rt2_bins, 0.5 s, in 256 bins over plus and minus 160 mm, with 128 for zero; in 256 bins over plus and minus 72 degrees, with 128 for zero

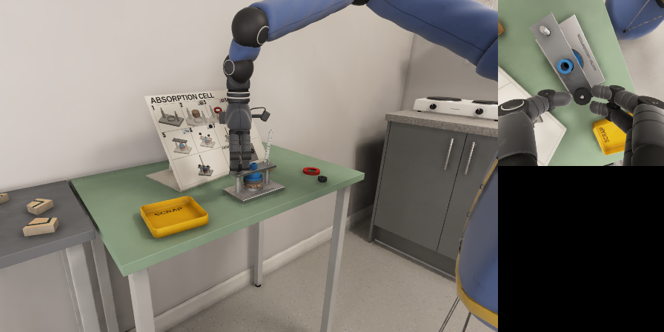R 700 79 88, 0 0 -100, -74 67 0, 29, tips 0 -27 158, 15 25 160, -15 26 161. Base. Camera 169 646 359, 62 -71 -33, -75 -66 1

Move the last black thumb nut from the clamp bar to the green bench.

0 127 127 128 128 128 36 205 128 128 128 128 128 128 128 128 128 128 128 128
